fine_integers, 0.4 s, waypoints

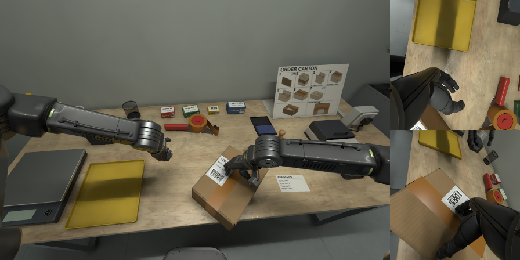R 373 -161 1013, -20 -26 -95, 58 75 -32, 81, tips 13 -11 103, 17 88 105, 3 89 105, -10 90 102, -24 88 86. L 485 110 1068, 75 -37 -54, 40 -40 83, 25, tips 12 -20 104, 17 -58 105, 4 -59 105, -11 -59 102, -23 -61 92. Base. Head 0 49. Camera 132 -1 1557, 66 0 -75, 0 -100 0
37259,-16130,101268,-9739,-28392,4755,8060,1294,-1077,10287,1732,8794,10461,309,8893,10490,-1030,8974,10223,-2376,8767,8588,48545,10954,106808,20041,10052,7367,2544,1218,-2043,10414,1745,-5832,10508,361,-5862,10539,-1081,-5940,10205,-2343,-6053,9216,0,0,0,-1,8486

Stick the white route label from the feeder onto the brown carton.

36757,-15799,101745,-9732,-28372,4792,8060,1317,-998,10337,1736,8953,10449,395,8972,10487,-1026,8987,10220,-2324,8819,8527,48529,10968,106798,20041,10052,7364,2578,1222,-2012,10384,1744,-5814,10504,358,-5857,10542,-1083,-5935,10208,-2258,-6136,9186,1,9,1,-16,8487
